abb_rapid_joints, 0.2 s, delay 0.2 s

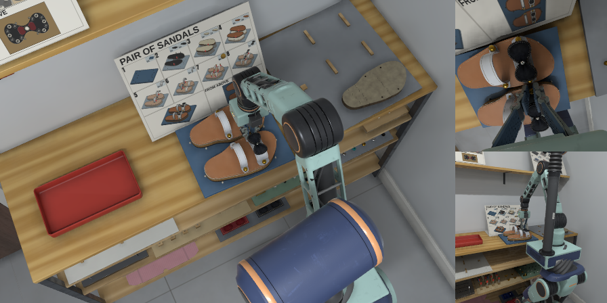R joints 2 21 2 115 -1 43 2, 459 -5 71, 0 0 -100, -3 -100 0, 12. Torso joints 304. Base. Camera -124 277 1428, 38 -13 -92, -44 -90 -5
MoveAbsJ [2.2,21.4,1.6,115.1,-0.6,43.5,1.6], vmax, fine, tool0;
g_MoveTo 11.7;
Set_torso [304.3];
Set_base [0.0,0.0,0.0];

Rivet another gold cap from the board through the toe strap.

MoveAbsJ [2.1,22.7,1.6,115.3,-0.6,42.1,1.8], vmax, fine, tool0;
g_MoveTo 6.7;
